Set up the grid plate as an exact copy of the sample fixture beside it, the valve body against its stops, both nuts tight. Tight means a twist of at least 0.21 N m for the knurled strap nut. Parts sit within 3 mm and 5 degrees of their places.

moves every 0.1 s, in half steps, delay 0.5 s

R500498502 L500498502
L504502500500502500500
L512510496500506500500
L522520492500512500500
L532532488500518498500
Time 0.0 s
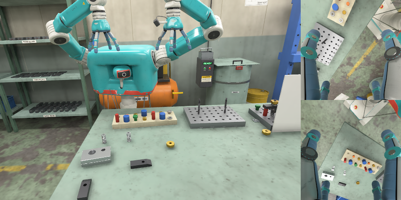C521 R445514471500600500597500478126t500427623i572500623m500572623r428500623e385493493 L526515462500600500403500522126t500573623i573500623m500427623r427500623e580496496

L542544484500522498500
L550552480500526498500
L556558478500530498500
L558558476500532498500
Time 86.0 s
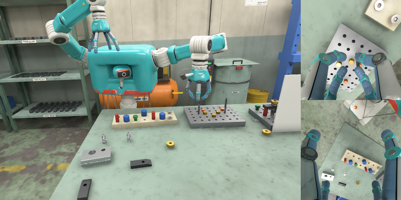C521 R445514471500600500597500478126t500427623i572500623m500572623r428500623e385493493 L549564431501600500403501523024t500519623i520500623m500481623r481500623e586515493

L404504504500534500500
L406502506500534500500
L412502504500534500500
L424508504500530500500
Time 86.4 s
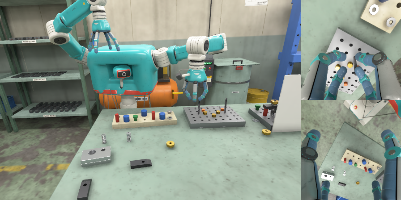C521 R445514471500600500597500478126t500427623i572500623m500572623r428500623e385493493 L540565430500600500406500533030t500522623i522500623m500478623r478500623e583516488

L440518504500524502500
L464532504500514502500
L484544502
L496540502
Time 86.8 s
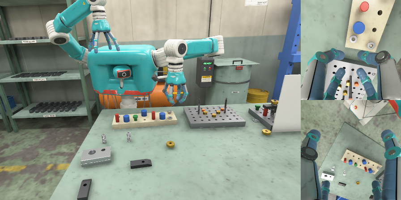C521 R445514471500600500597500478126t500427623i572500623m500572623r428500623e385493493 L520567431501600500417501556035t500525623i524500623m500476623r475500623e575518477

L500528502
L500512502
L500502502
hold
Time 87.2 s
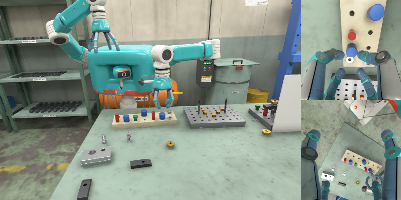C521 R445514471500600500597500478126t500427623i572500623m500572623r428500623e385493493 L511574431500600500424500565036t500525623i524500623m500476623r475500623e571522472

hold
L502502504
L502508504
L502510504
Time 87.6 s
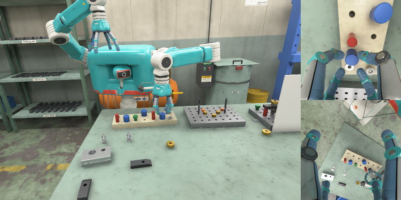C521 R445514471500600500597500478126t500427623i572500623m500572623r428500623e385493493 L511579431500600500424500565036t500525623i524500623m500476623r475500623e571523472

L500510502
L500510502
L500508502e500496500
L500504502
hold
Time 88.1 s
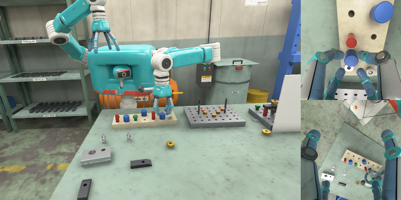C521 R445514471500600500597500478126t500427623i572500623m500572623r428500623e385493493 L511580432500600500424500565036t500525623i524500623m500476623r475500623e571524472

hold
hold
hold
hold
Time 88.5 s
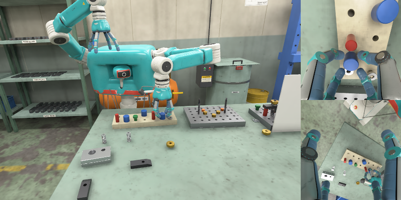C521 R445514471500600500597500478126t500427623i572500623m500572623r428500623e384493493 L511583432500600500424500565036t500525623i524500623m500476623r475500623e571524472

L502494502
hold
hold
hold
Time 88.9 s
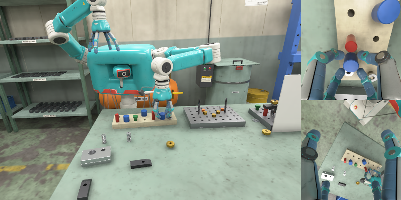C521 R445514471500600500597500478126t500427623i572500623m500572623r428500623e384493493 L511583432500600500424500565036t500525623i524500623m500476623r475500623e571524472

Lt500495500i495500500m500505500r504500500
hold
Lt500495500i495500500r504500500
Lt500495500i495500500m500505500r505500500
Lt500495500i495500500m500505500
Lt500501500i500500499m500505500r505500500
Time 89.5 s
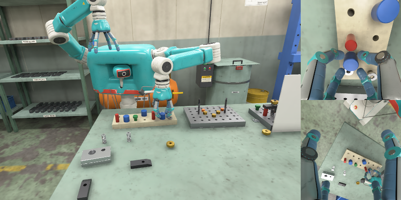C521 R445514471500600500597500478126t500427623i572500623m500572623r428500623e384493493 L511583432500600500424500565034t500524623i524500623m500476623r476500623e571524472

Lt500501499i500500499m500500499r505500500
Lt500494498i493500497m500506497r505500498
Lt500487495i484500493m500513493r512500494
Lt500485494i480500491m500517492r515500492
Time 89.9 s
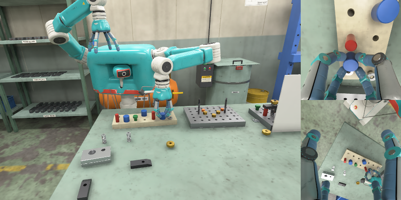C521 R445514471500600500597500478126t500427623i572500623m500572623r428500623e384493493 L511583432500600500424500565024t500520624i520500624m500482624r482500623e571524472

Lt500487494
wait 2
L500484502
L500474502
L500470502
L500468502
L500458502
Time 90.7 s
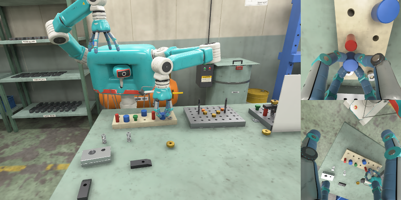C521 R445514471500600500597500478126t500427623i572500623m500572623r428500623e384493493 L511583432500600500424500565021t500518623i519500623m500483623r483500623e571524472

L500448502
L504434502
L514426500
L538436500i482501492m501515493
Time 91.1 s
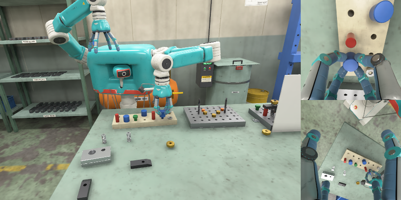C521 R445514471500600500597500478126t500427623i572500623m500572623r428500623e384493493 L511578432500600500424500565021t500518623i519500623m500483623r483500623e571522472

L562454500500502500500i482501492m501515493r514501492
L582470500i482501492m501515493
L592484500500502500500i482501491m502515493r514501493
L598492500500504498500i482501491m502515493r514501493
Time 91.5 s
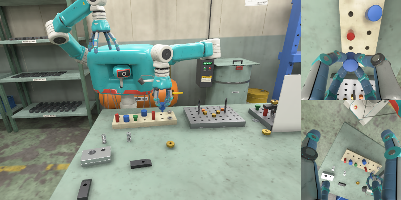C521 R445514471500600500597500478126t500427623i572500623m500572623r428500623e384493493 L512567432500600500424500565021t500518623i519500623m500483623r483500623e571517474

L598492500i482501491m502515493r514501493
L598490500500504500500i482501491m502515493r514501493
L600490502i482501491m502515493r514501493
L600490502500502500500i481501491m502515493r514501493
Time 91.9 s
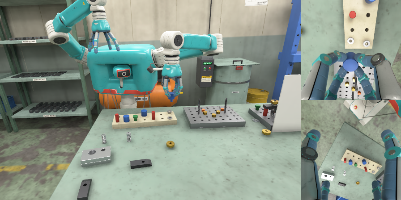C521 R445514471500600500597500478126t500427623i572500623m500572623r428500623e384493493 L526558431500600500424500565021t500518623i519500624m500483623r484500622e579515483

L596490500500504498500i481501491m502515493r514501493
L596490498i481501491m502515493r513501493
L594492496500502500500i482501491m502515493r513501493
L584496498500502500500i482501491m503515493r514501493
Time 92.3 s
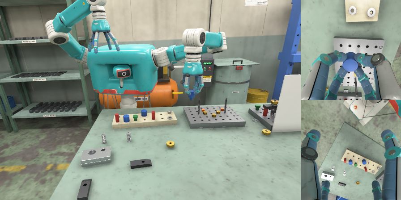C521 R445514471500600500597500478126t500427623i572500623m500572623r428500623e384493493 L550557431500600500426500568021t500518623i519500624m500483623r484500622e586513494

L568504500i482501491m503515493r513501493
L544518500i481501491m503515493r513501493
L524532502i481501491m503515493r513501493
L510542502i481501491m503515493r513501494
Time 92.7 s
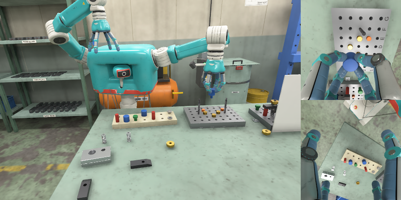C521 R445514471500600500597500478126t500427623i572500623m500572623r428500623e384493493 L569556431500600500428500569021t500518623i519500624m500483623r484500622e589512500

L502548502498502500500i481501491m503515493r513501494
L500550502i481501491m503515493r513501494
L502548502500500500500i481501491m503515493r513501494
L500538502i481501490m503515493r513501493
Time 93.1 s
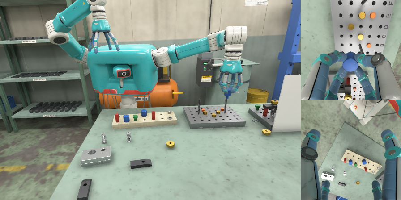C521 R445514471500600500597500478126t500427623i572500623m500572623r428500623e384493493 L582559431500600500428500570021t500518623i519500624m500483623r484500622e590513502

L500526500i481501490m503515493r513501493
L500512500i481501490m503515493r513502493
Li481502490m503515493r513502494
Li481502490m503515493r513502494
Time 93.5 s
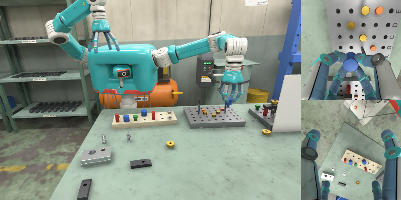C521 R445514471500600500597500478126t500427623i572500623m500572623r428500623e384493493 L583570431500600499429501570021t500518623i519500624m500483623r484500622e591514503

Li481502490m503515493r513502494
L500496502t501487493i481502490m503514493r513502493
L502502502i481502490m503514493r513502493
L502506504i481502490m503514493r513502494
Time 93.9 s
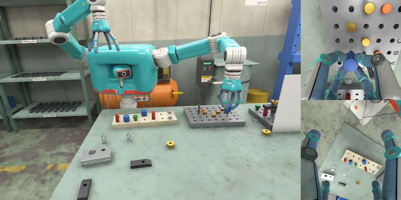C521 R445514471500600500597500478126t500427623i572500623m500572623r428500623e384493493 L583576430500600500429500570021t500518623i519500624m500483623r484500622e591515502

L502506504t501487494i480502490m503515493r512502494
L502504502t501487494i480502490m503515493r512502494
L502502502t501487494i480502490m503515493r512502494
Lt501487494i480502490m503514493r512502494
Lt501487494i480502490m504514493r512502494
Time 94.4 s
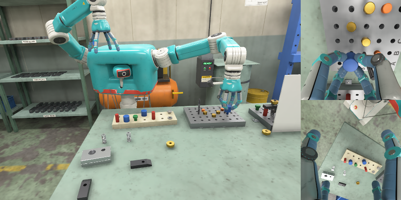C521 R445514471500600500597500478126t500427623i572500623m500572623r428500623e384493493 L583577431500600500429500570021t500518623i519500623m500483623r484500622e591515502

Li480502489m504514493r512502494
Li480502489m504514493r512502494
L500498500i480502489m504514493r512502494
Lt501487493i480502489m504514493r512502494
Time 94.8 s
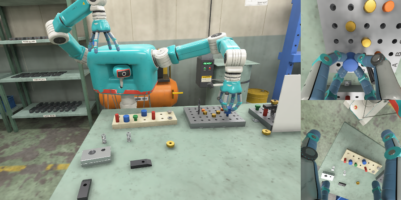C521 R445514471500600500597500478126t500427623i572500623m500572623r428500623e384493493 L583578431500600500429500570021t500518623i518500623m500483623r483500622e591515503

L500500500t501487493i480502489m504514493r512502494
L500500502t501487493i480502489m504514493r512502494
Li480502489m504514493r512502494
Li480502489m504514493r512502494
Li480502489m504514493r512502494
Li480502489m504514493r512502494
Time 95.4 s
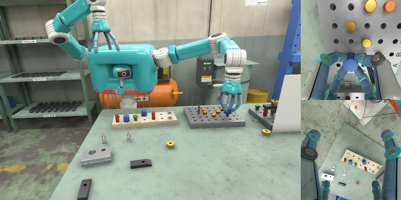C521 R445514471500600500597500478126t500427623i572500623m500572623r428500623e384493493 L583579431500600500429500570021t500518623i518500623m500483623r483500622e591515502

Li480502489m504514493r512502494
L500500502i480502489m504514493r512502494
L500506502i480502489m504514493r512502494
L500508502i480502489m504514493r512502494
L498508502t501487494i480502489m504514493r512502494
L500508502t501487494i479502489m504514493r512502494
L500506500t501487494i479502489m504514494r512502495
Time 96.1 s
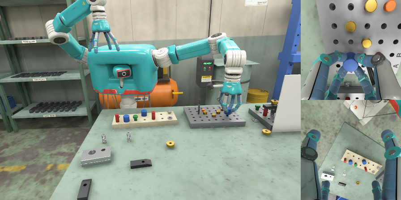C521 R445514471500600500597500478126t500427623i572500623m500572623r428500623e384493493 L583579431500600500429500570021t500518623i518500623m500483623r483500622e591516502

L500502500t501487494i479502489m504514494r512502495
Lt501486493i479502488m504515493r513502494
Lt501484492i477502487m504518491r516502492
Lt501483491i475502485m504520489r518502490
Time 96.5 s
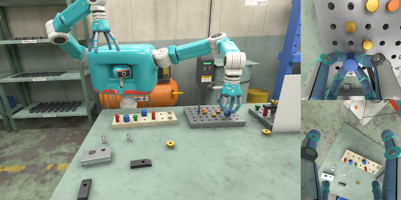C521 R445514471500600500597500478126t500427623i572500623m500572623r428500623e384493493 L583582431500600500429500570021t500518623i518500623m500483623r483500622e591516502

Lt501487493i480502489m502516492r515502492
Lt500495498i493501497m501506498r505501498
Lt500501500i501500500m500499500r499500500
Lt500502500i502500500m500498500r497500500
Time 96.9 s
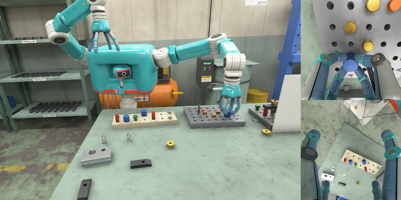C521 R445514471500600500597500478126t500427623i572500623m500572623r428500623e384493493 L583582431500600500429500570021t500518623i518500623m500483623r483500623e591516502

Lt500503500i503500500m500497500r497500500
Lt500504500i504500500m500496500r496500500
Lt500504500i504500500m500495500r495500500
hold
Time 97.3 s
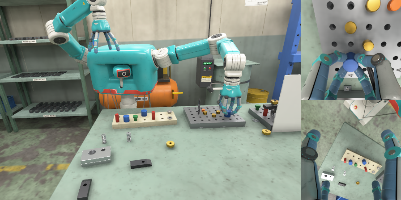C521 R445514471500600500597500478126t500427623i572500623m500572623r428500623e384493493 L583582431500600500429500570022t500518623i519500623m500483623r483500623e591516502

hold
hold
hold
hold
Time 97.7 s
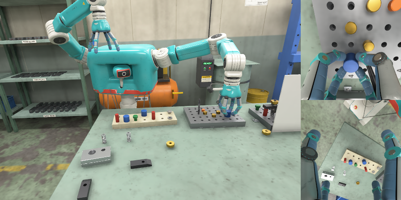C521 R445514471500600500597500478126t500427623i572500623m500572623r428500623e384493493 L583583431500600500429500570031t500523623i523500623m500478623r478500623e591516502

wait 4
L500484502
L500470500
L500452500
L498438502
L496426504
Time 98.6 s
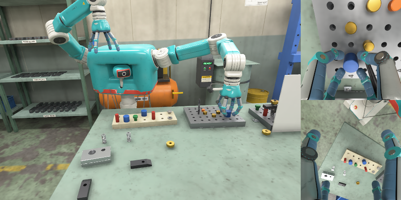C521 R445514471500600500597500478126t500427623i572500623m500572623r428500623e384493493 L583583431500600500429500570035t500524623i524500623m500476623r476500623e591516502

L486424504
L458448506500496500500
L426478510500494500500
L408494512500492500500
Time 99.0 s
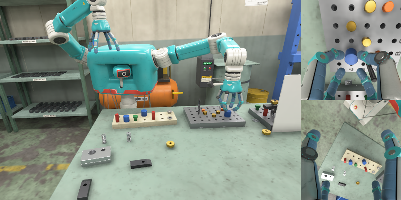C521 R445514471500600500597500478126t500427623i572500623m500572623r428500623e384493493 L583572431500600500429501570035t500524623i524500623m500476623r476500623e591515503

L406498514500492500500
L404500514500494500500
L402502514500494500500
L402502512500492502500
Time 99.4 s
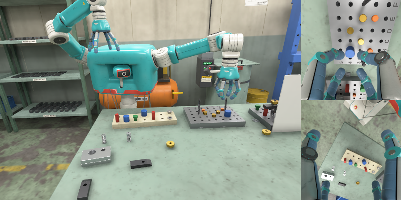C521 R445514471500600500597500478126t500427623i572500623m500572623r428500623e384493493 L571563432500600499427501568035t500524623i524500623m500476623r476500623e590513503

L404502512502492502500e480508458
L404500512500492500500
L404500512500492500500
L406500512500492502500
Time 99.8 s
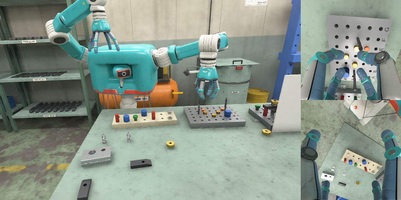C521 R445514471500600500597500478126t500427623i572500623m500572623r428500623e384493493 L553564434501600499424501565035t500524623i524500623m500476623r476500623e588515497

L408500514500492502500
L406500514500494500500
L400502512500492500500
L402504512500492500500e440506442
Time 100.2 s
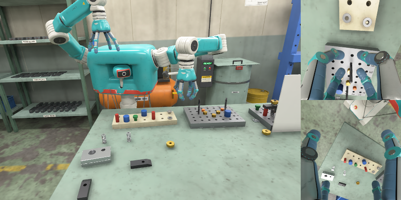C521 R445514471500600500597500478126t500427623i572500623m500572623r428500623e384493493 L529565437501600500419501559035t500524623i524500623m500476623r476500623e583517487

L406504514500492500500
L418506512500494502500
L434514510500494502500
L460530506
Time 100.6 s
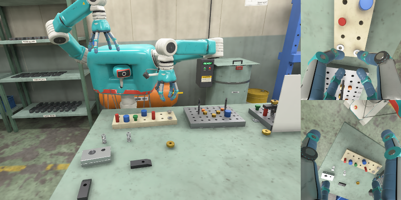C521 R445514471500600500597500478126t500427623i572500623m500572623r428500623e384493493 L511566439501600500417501555035t500524623i524500623m500476623r476500623e573520474

L482542502
L494540500
L498534502
L500526502
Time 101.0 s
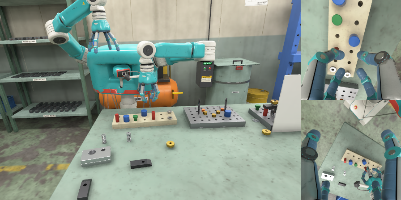C521 R445514471500600500597500478126t500427623i572500623m500572623r428500623e384493493 L492569441500600500414500550035t500524623i524500623m500476623r476500623e561522464

L500522500
L500518502
L500514502
L502508502
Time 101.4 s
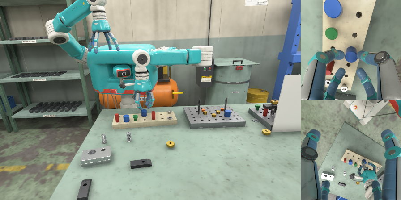C521 R445514471500600500597500478126t500427623i572500623m500572623r428500623e384493493 L490578441500600500414500550035t500524623i524500623m500476623r476500623e559527463

hold
hold
hold
Lt500495500i494500500m500505500r504500501
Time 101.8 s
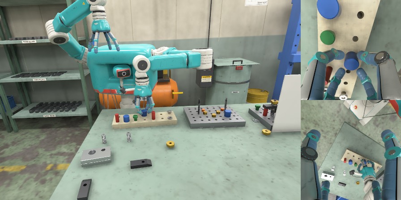C521 R445514471500600500597500478126t500427623i572500623m500572623r428500623e384493493 L490582441500600500414500550035t500524623i524500623m500476623r476500623e559529463

hold
Lt500495500m500505500r504500500
Lt500494500i494500500m500505500r506500500
L500496502t500494500i494500500m500505500r506500500
Lt500500499i499500500m500506500
Lt500495497i493500496m500507497r506500497
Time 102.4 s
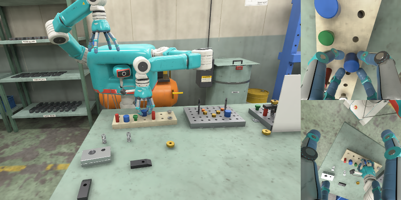C521 R445514471500600500597500478126t500427623i572500623m500572623r428500623e384493493 L490583441500600500414500550029t500521623i521500624m500478623r478500624e559529463

Lt500489494i484500491m500515492r514500492
Lt500483491i477500486m500522486r522500486
Lt500483491i477500487m500522487r522500487
hold
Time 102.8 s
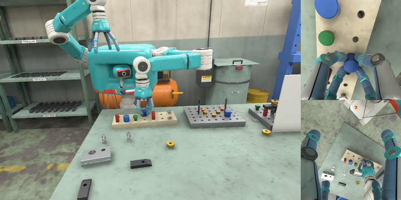C521 R445514471500600500597500478126t500427623i572500623m500572623r428500623e384493493 L490583441500600500414500550023t500518624i518500624m500481624r481500624e559529463

hold
L500486502
L500476502
L502468502
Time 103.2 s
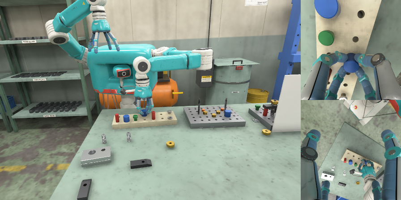C521 R445514471500600500597500478126t500427623i572500623m500572623r428500623e384493493 L490583441500600500414500550020t500517623i517500623m500483623r483500623e559529463

L502466502
L500458500
L498450500
L502438502
L510428500
